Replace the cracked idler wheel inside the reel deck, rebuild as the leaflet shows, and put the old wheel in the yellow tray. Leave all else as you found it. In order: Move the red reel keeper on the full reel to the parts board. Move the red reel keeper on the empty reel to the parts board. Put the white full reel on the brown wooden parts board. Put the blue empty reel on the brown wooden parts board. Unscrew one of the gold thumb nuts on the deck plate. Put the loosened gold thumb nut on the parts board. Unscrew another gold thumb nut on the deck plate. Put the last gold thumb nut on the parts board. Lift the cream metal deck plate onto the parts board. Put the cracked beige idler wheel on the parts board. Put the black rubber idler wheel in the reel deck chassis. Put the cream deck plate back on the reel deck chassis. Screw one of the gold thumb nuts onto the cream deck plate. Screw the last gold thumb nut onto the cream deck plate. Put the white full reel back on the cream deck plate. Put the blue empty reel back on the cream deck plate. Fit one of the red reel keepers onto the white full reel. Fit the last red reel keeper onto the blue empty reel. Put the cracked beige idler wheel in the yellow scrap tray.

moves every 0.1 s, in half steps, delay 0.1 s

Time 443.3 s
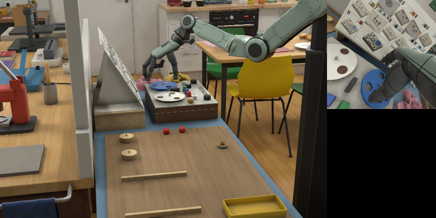C520 R497632713496600500401496484101t520498649i530617650m508619650r487549580e597596674

R518500401500504497500t500511500i500491499m500490500
R516500399499504498500t500510500i500491500m500489500
R515500398499504498500t500511500i500490500m501489500
R515500398499506498500t500511500i500490500m501489500
R517502397499506498500t500511500i500489500m500489500
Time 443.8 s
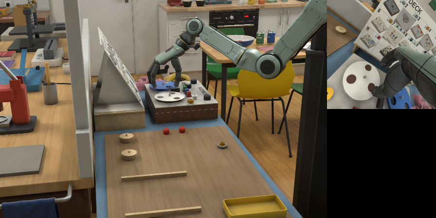C520 R502632685496600500401497489067t520515649i530601650m508601650r487549580e605608658

R517502397499504498500t500509500i500490500m500489500
R515500398499504498500t500508500i500489500m500489500
R516500399499504498500t500507500i500489500m500490500
R516506399498504497500t500503500i500497500m500498500r500500499
R515512398498504497500t500498500i501500500m500499500r500500501
